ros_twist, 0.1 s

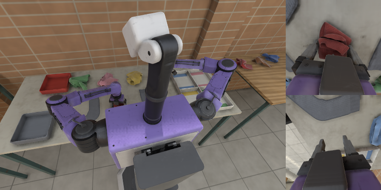R 436 -202 974, 0 0 -100, 100 -9 0, 60. L 442 111 819, 0 -1 -100, 32 95 -1, 94. Base. Camera -184 112 1667, 62 -19 -76, -26 -96 3

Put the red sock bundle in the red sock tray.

right_twist: {linear: {x: 0.000, y: 0.000, z: 0.000}, angular: {x: 0.00, y: 0.00, z: 0.00}}
right_gripper: {position: 0.060}
left_twist: {linear: {x: -0.001, y: -0.004, z: -0.013}, angular: {x: 0.00, y: 0.00, z: 0.00}}
left_gripper: {position: 0.094}
cmd_vel: {linear: {x: 0.000, y: 0.000}, angular: {z: 0.00}}
